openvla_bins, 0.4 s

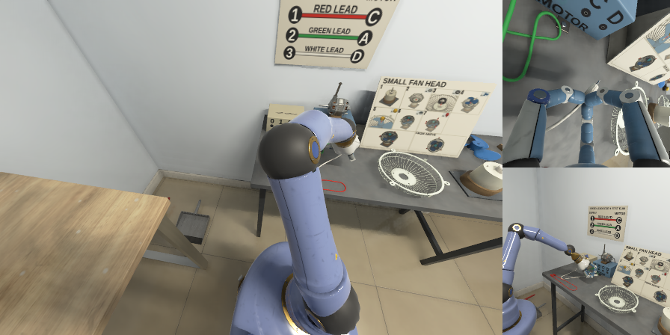R 405 -76 711, 54 14 83, 83 11 -55, 2, tips 0 -10 132, 5 3 130, -9 7 132. Base. Camera 1351, 0 -64 -76

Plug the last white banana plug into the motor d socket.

141 115 140 135 90 76 0 128 128 128 127 127 127 128 128 128 128 128 128
